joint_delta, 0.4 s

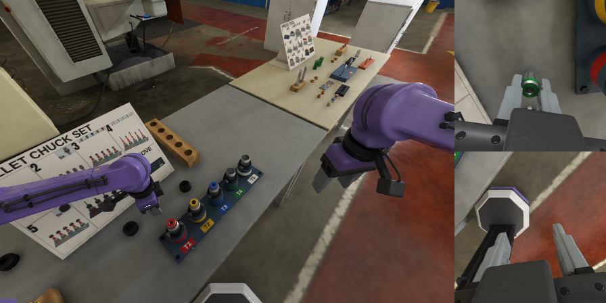R joints 153 69 50 131 -25 -113 81, 356 -248 1103, 1 0 -100, 19 -98 0, 59. L joints 93 70 75 130 -69 -96 26, 384 236 906, 0 0 -100, -90 -44 0, 23. Torso joints 763. Base. Head 0 49. Camera 129 0 1476, 66 0 -75, 0 -100 0

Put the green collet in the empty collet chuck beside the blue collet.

R501500500500501499500500 L579509554514654389546477 B500500500
